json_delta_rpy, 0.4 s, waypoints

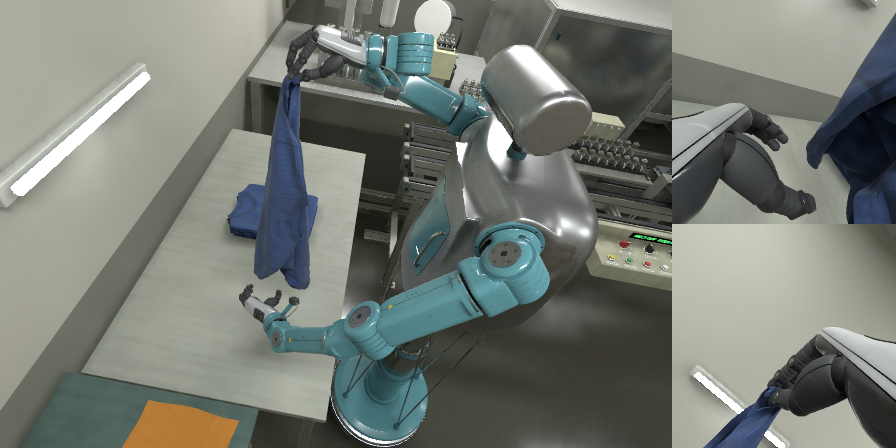R 478 15 895, 72 7 -69, 69 7 73, 0, tips 12 37 125, 22 48 125, 5 51 124. L 527 81 226, 4 -88 -48, -100 -4 1, 70, tips 15 -4 124, 21 -89 125, 4 -89 125. Base. Camera 342 680 1219, 1 -69 -73, -98 -15 13

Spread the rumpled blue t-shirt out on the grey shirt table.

{"right": {"position": {"x": -16.5, "y": 10.1, "z": 14.1}, "rotation": {"roll": 0.1, "pitch": -1.4, "yaw": 1.7}, "thumb": {"thumb_x": 7.1, "thumb_y": 30.9, "thumb_z": -14.2}, "index": {"index_x": -3.5, "index_y": -19.0, "index_z": -9.9}, "middle": {"middle_x": -0.3, "middle_y": -8.2, "middle_z": -4.5}}, "left": {"position": {"x": -10.5, "y": -20.2, "z": 4.1}, "rotation": {"roll": 0.1, "pitch": 0.0, "yaw": -0.6}, "thumb": {"thumb_x": 0.2, "thumb_y": 0.7, "thumb_z": -0.3}, "index": {"index_x": 0.0, "index_y": -0.1, "index_z": 0.0}, "middle": {"middle_x": 0.0, "middle_y": 0.3, "middle_z": 0.0}}, "base": {"forward": -0.1, "left": -0.1, "turn_left": 0.0}}
